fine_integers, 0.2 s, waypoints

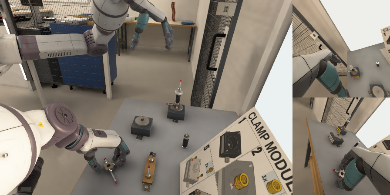R 569 -234 23, 0 0 -100, 96 29 0, 42, tips 22 27 153, 29 89 155, 6 90 154. L 774 14 335, 0 0 -100, -100 0 0, 119, tips 21 14 152, 30 -130 154, 6 -130 154. Base. Camera 592 -615 496, 22 83 -52, 97 -24 3
56858,-23412,2320,18696,25206,-3,4236,2161,2671,15339,2944,8915,15482,598,8979,15428,77411,1399,33459,22218,-22207,-7,11900,2140,1353,15194,2992,-12959,15360,581,-13011,15448,0,0,0

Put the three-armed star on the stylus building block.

56858,-23412,1920,18708,25207,-1,4255,2181,2672,15345,2940,8938,15486,602,8992,15427,77418,1402,33452,22217,-22205,-7,11900,2140,1353,15194,2992,-12959,15360,581,-13011,15448,1,0,0
